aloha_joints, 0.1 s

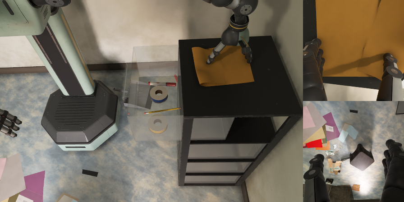R joints 121 -8 -116 70 -71 39 78, 554 78 938, 0 0 -100, 0 100 0, 126, tips 0 -75 145, 23 74 147, 0 74 147, -23 74 147. L joints -27 120 -53 49 -15 67 -168, 250 880 902, 0 0 -100, 14 -99 0, 126, tips 0 76 145, 23 -73 147, 0 -73 147, -23 -73 147. Torso joints 608. Camera 896 646 1560, -57 -7 -82, -2 100 -8
[-0.469, 2.088, -0.928, 0.856, -0.259, 1.163, -2.940, 1.00, 0.000, 0.076, 0.145, 0.023, -0.073, 0.147, 0.000, -0.073, 0.147, -0.023, -0.073, 0.147, 2.105, -0.144, -2.028, 1.230, -1.243, 0.673, 1.362, 1.00, 0.000, -0.075, 0.145, 0.023, 0.074, 0.147, 0.000, 0.074, 0.147, -0.023, 0.074, 0.147, 0.608]

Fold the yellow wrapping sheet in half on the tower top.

[-0.471, 2.085, -0.927, 0.857, -0.257, 1.159, -2.939, 1.00, 0.000, 0.076, 0.145, 0.023, -0.073, 0.147, 0.000, -0.073, 0.147, -0.023, -0.073, 0.147, 2.105, -0.144, -2.027, 1.230, -1.243, 0.673, 1.363, 1.00, 0.000, -0.075, 0.145, 0.023, 0.074, 0.147, 0.000, 0.074, 0.147, -0.023, 0.074, 0.147, 0.608]
